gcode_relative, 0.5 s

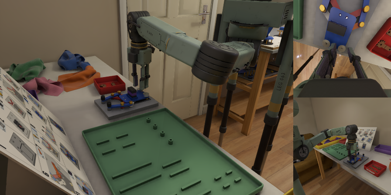R 483 -304 69, -1 0 -100, 1 -100 0, 33. Camera 1118 265 436, -68 -57 -45, -64 76 1

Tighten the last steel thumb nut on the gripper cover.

G91 G1 X-19.8 Y25.0 Z71.6 A0.3 B-0.2 C0.0 S74.5
